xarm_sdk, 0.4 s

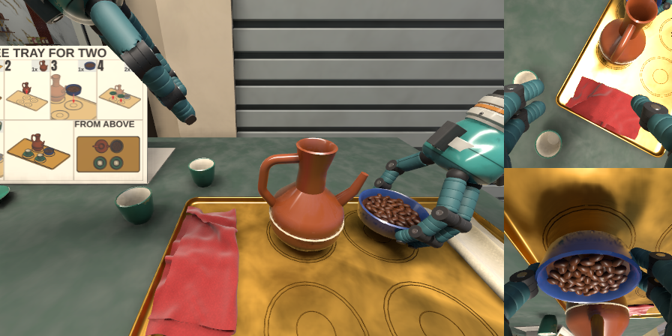R 437 -212 47, 2 47 -88, -100 5 0, 80, tips 0 -50 146, 12 47 147, -12 49 146. L 442 87 211, 21 -46 -86, -91 -42 0, 84, tips 0 51 145, 12 -50 147, -12 -50 147. Base. Head 0 30. Camera 199 0 260, 87 0 -50, 0 -100 0
right.set_servo_cartesian([437.4, -212.4, 47.4, -179.8, 27.9, -92.6])
right.set_gripper_position(540)
right.move_thumb(0.0, -49.6, 145.6)
right.move_index(11.5, 46.7, 146.7)
right.move_middle(-11.5, 48.6, 146.4)
left.set_servo_cartesian([442.4, 87.2, 211.1, -179.9, -30.5, -65.3])
left.set_gripper_position(565)
left.move_thumb(0.0, 50.9, 145.4)
left.move_index(11.5, -49.8, 146.6)
left.move_middle(-11.5, -50.1, 146.7)
base.move(0.0, 0.0, 0.0)
head.move(0.0, 29.9)

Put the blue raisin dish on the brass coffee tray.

right.set_servo_cartesian([434.9, -208.6, 39.3, -180.2, 28.3, -92.7])
right.set_gripper_position(441)
right.move_thumb(0.0, -31.9, 144.5)
right.move_index(11.5, 34.5, 146.3)
right.move_middle(-11.5, 33.8, 145.5)
left.set_servo_cartesian([442.5, 87.2, 210.6, -180.0, -30.5, -65.3])
left.move_thumb(0.0, 50.8, 145.4)
left.move_index(11.5, -49.7, 146.5)
left.move_middle(-11.5, -50.7, 146.7)
base.move(0.1, -0.2, 0.0)
head.move(0.0, 29.8)
